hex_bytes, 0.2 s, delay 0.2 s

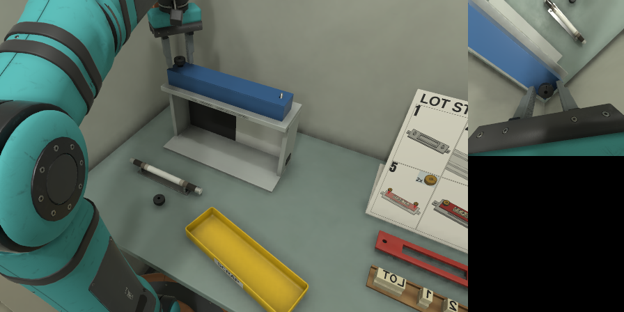R -126 377 727, 0 100 0, -91 0 -42, 42. Camera 627, 1 69 72, 100 -2 0

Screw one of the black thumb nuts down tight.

8018058018008037F6A87
